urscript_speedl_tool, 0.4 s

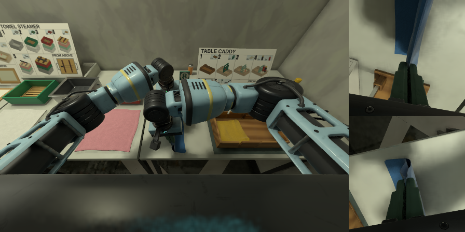R -11 446 222, 19 98 -1, -98 19 1, 2. L -9 447 461, 19 96 18, -98 18 5, 2. Base. Head 0 52. Camera 540, 0 79 62, 100 0 0

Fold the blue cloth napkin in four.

speedl(in_tool([0.000, 0.062, 0.038, 0.16, 0.00, 0.01]), a=5) # right
rq_move(255) # right
speedl(in_tool([0.012, 0.062, 0.034, 0.15, 0.00, 0.01]), a=5) # left
rq_move(255) # left
set_base([0.000, 0.000, 0.000])
set_head([0.00, 0.00])
